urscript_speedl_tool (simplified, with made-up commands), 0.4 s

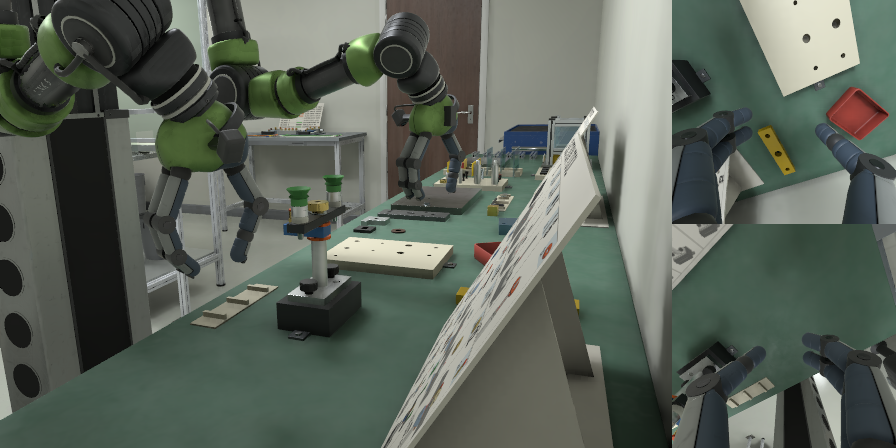R -130 152 535, 0 100 0, -80 0 -61, 40, tips 0 -29 145, 12 28 147, -12 28 147. L 158 151 901, 0 100 0, 80 0 60, 69, tips 0 44 145, 12 -42 146, -12 -42 146. Base. Camera 313, -1 23 97, 100 3 0

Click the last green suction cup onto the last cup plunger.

halt
